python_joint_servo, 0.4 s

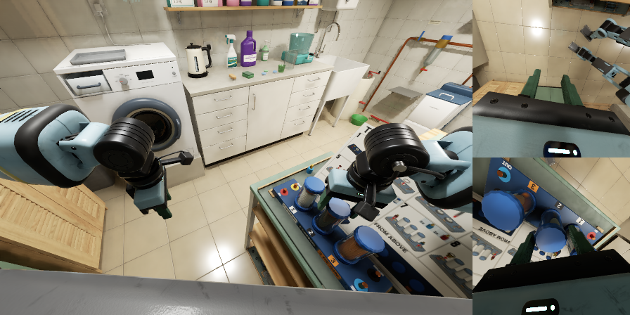R joints 100 60 -81 131 -91 95 -96, 360 -249 1008, 0 0 -100, 24 97 0, 67. L joints 115 52 -96 133 93 -87 13, 343 197 1015, 0 0 -100, -93 -37 0, 42. Torso joints 473. Base. Head 3 45. Camera 150 4 1395, 71 4 -71, 5 -100 0
right.servo_j([1.751, 1.052, -1.415, 2.279, -1.588, 1.650, -1.673])
right.gripper.move(0.067)
left.servo_j([2.011, 0.907, -1.680, 2.328, 1.624, -1.510, 0.220])
left.gripper.move(0.042)
torso.move(0.473)
base.move(0.000, 0.000, 0.000)
head.move(0.052, 0.784)

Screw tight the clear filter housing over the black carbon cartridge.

right.servo_j([1.760, 1.054, -1.422, 2.282, -1.588, 1.644, -2.535])
left.servo_j([2.012, 0.907, -1.680, 2.328, 1.625, -1.511, 0.220])
